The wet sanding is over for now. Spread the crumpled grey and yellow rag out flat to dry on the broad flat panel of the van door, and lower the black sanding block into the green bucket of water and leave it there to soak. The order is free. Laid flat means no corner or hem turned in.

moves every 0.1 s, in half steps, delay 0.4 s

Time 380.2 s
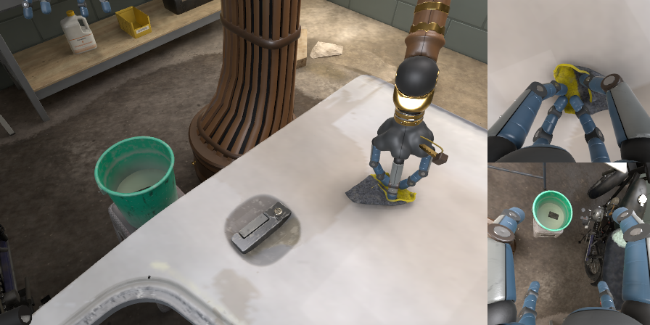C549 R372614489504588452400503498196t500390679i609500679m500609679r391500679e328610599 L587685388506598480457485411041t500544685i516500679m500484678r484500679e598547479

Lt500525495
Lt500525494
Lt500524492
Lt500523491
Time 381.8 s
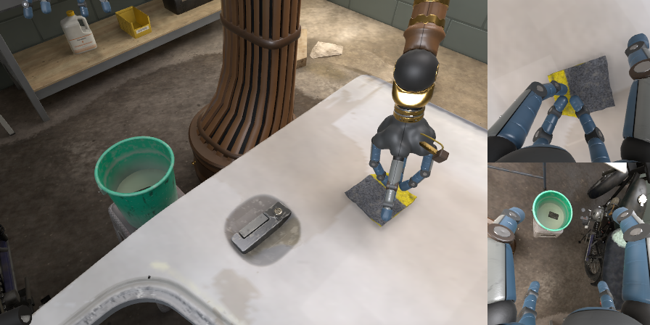C549 R372614489504588452400503498196t500390679i609500679m500609679r391500679e328610599 L583678380507597475453481414127t500630670i516500679m500483678r484500679e595544477

L498522488
L500510479
L500502466
L502498455500500500500
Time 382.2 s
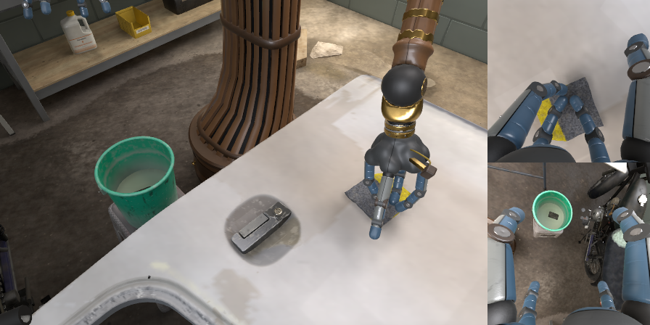C549 R372614489504588452400503498196t500390679i609500679m500609679r391500679e328610599 L578681368508594466444476421127t500630670i516500679m500483678r484500679e591548471

L504500453
L502498455
L503498463
L503498482
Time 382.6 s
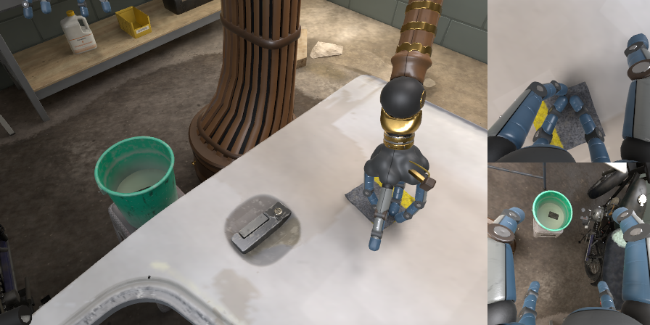C549 R372614489504588452400503498196t500390679i609500679m500609679r391500679e328610600 L578684363508593465444475421127t500630670i516500679m500483678r484500679e589553467

hold
hold
hold
hold
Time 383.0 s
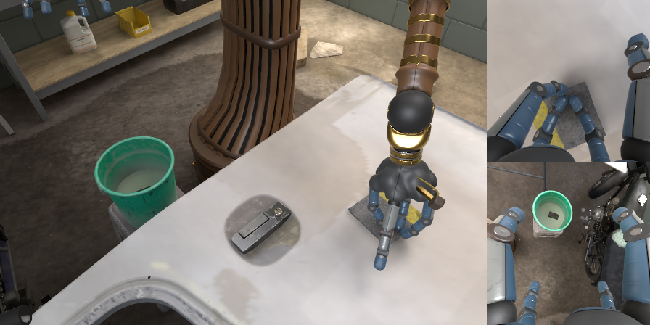C549 R372614489504588452400503498196t500390679i609500679m500609679r391500679e328610599 L579684353508594466444475421127t500630670i516500679m500484678r484500678e587560463

L501496502t500496502i504500501m501495502r494500502
L501480502t500462511i543500502m500446500r445500500
L499462503t500446509i550500501m500431496r430500495
L496440508t500455504m500440493r436501490
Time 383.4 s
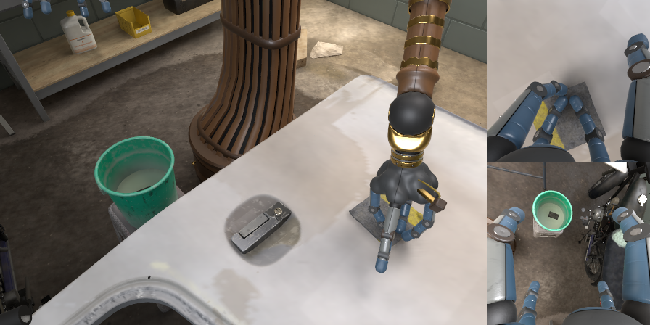C549 R372614489504588452400503498196t500390679i609500679m500609679r391500679e328610599 L579684352508593465444475421127t500630670i516500679m500484678r484500678e587560463

L492426515499500498500i529500497m500474496r468500493
L485418526501500496500m500498501r497500501
L477420539502498493500i509500499m500506504r509500506e499438521
L470422545502498493500r510500505e499442523
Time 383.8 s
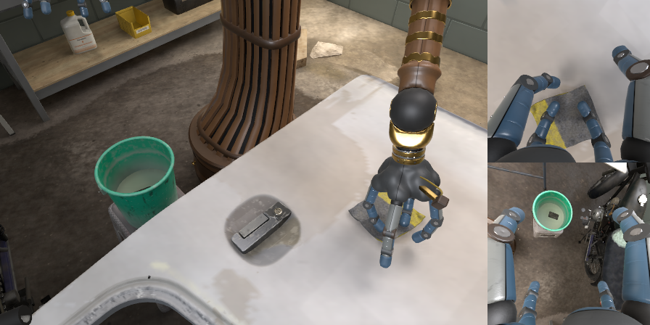C549 R372614489504588452400503498196t500390679i609500679m500609679r391500679e328610599 L579681352508593465444475421131t500597681i546500681m500446680r446500681e587557464

L467424548504498492500e502450527
L468424550503498491500m500502500e505456530
L468426550503498491500e505462528
L468424550504498492500e503462528
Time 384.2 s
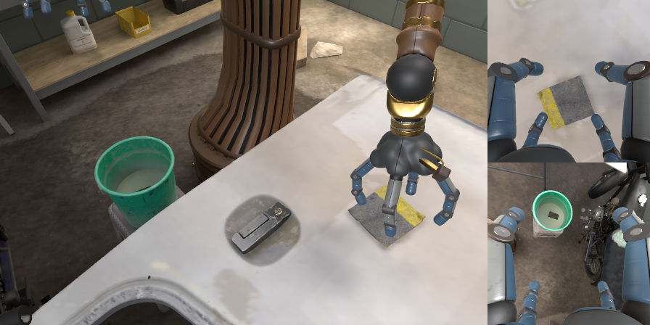C549 R372614489504588452400503498196t500390679i609500679m500609679r391500679e328610600 L575664357511593465444477421134t500575679i573500679m500422678r419500676e587543468

L467428548504498492500e505470528
L475440540502498493500e509486520
L484456528503498495500e504490511
L490478516
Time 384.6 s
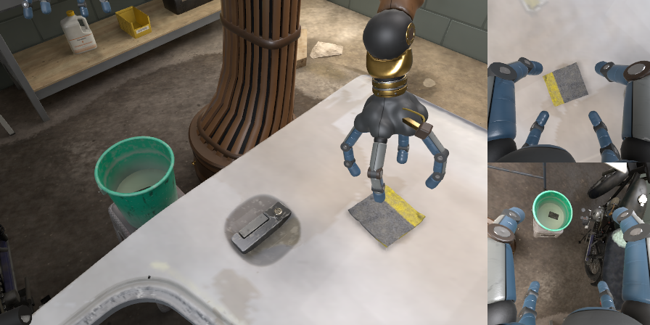C549 R372614489504588452400503498196t500390679i609500679m500609679r391500679e328610599 L569648367518592466443482420130t500575679i574500679m500425679r425500679e588531476

L496492508
hold
hold
hold
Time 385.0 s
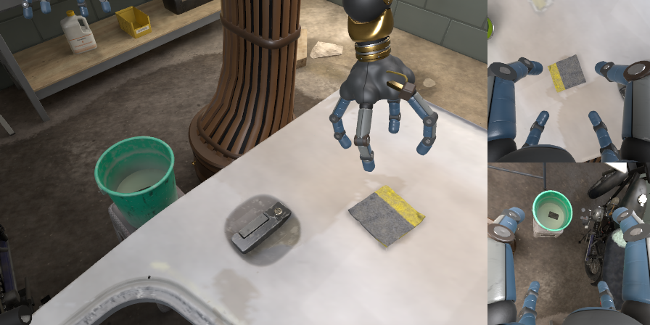C549 R372614489504588452400503498196t500390679i609500679m500609679r391500679e328610599 L563635375523592468444486419130t500575679i574500679m500425679r425500679e589525482

hold
hold
L501496504
hold
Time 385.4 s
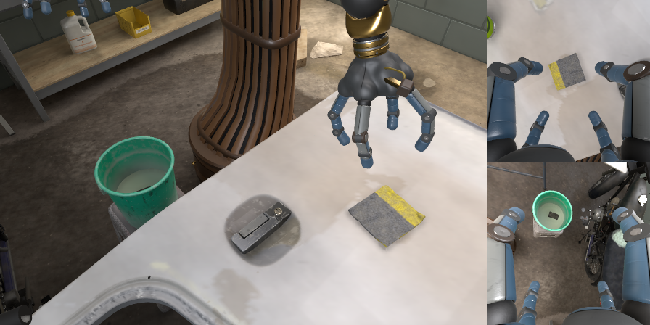C549 R372614489504588452400503498196t500390679i609500679m500609679r391500679e328610599 L563635376523592469444487418130t500575679i574500679m500425679r425500679e589524482

hold
hold
hold
hold
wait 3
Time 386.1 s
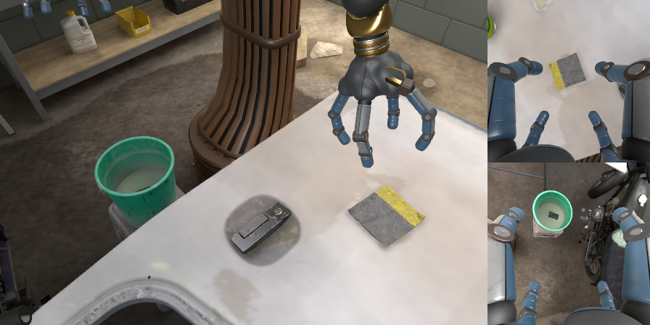C549 R372614489504588452400503498196t500390679i609500679m500609679r391500679e328610599 L563635376523592469444487418130t500575679i574500679m500425679r425500679e589524483

hold
hold
hold
hold
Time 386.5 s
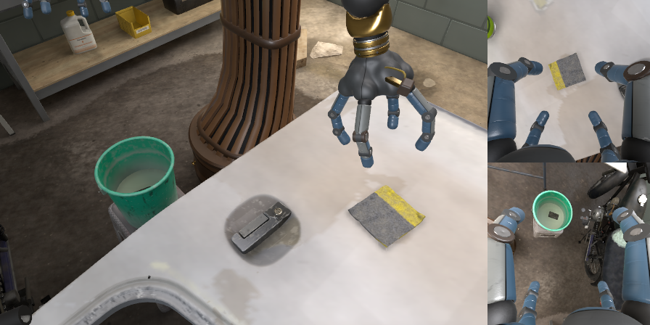C549 R372614489504588452400503498196t500390679i609500679m500609679r391500679e328610599 L563635376523592469444487418130t500575679i574500679m500425679r425500679e589524483

hold
hold
hold
hold
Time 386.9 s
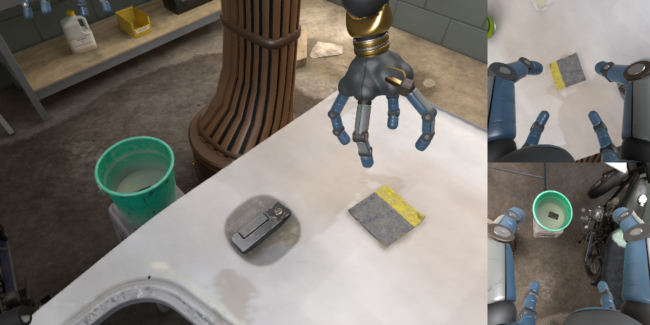C549 R372614489504588452400503498196t500390679i609500679m500609679r391500679e328610599 L563635376523592469444487418130t500575679i574500679m500425679r425500679e589524483

hold
hold
hold
hold
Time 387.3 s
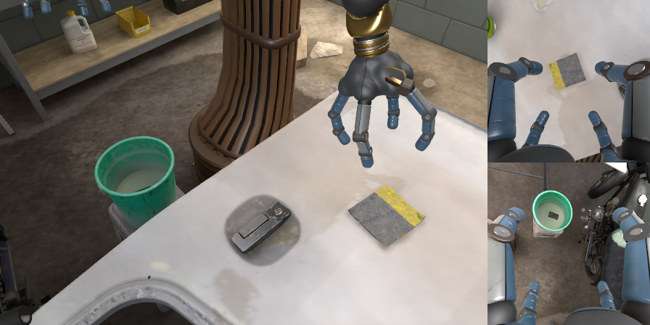C549 R372614489504588452400503498196t500390679i609500679m500609679r391500679e328610599 L563635376523592469444487418130t500575679i574500679m500425679r425500679e589524483

done
